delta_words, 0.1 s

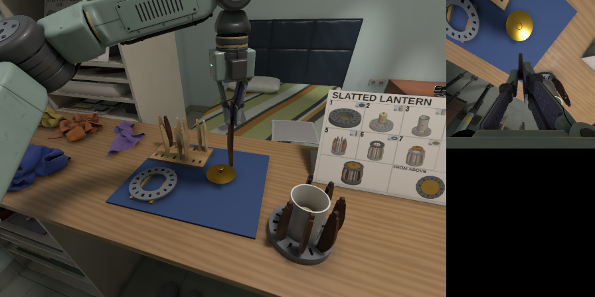R 14 215 448, -1 100 0, 96 1 29, 7. Base. Camera 1265, -1 57 82, 100 2 0

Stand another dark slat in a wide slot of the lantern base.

R right 52 down 30 near 32 ccw 7 close 7 B500500500
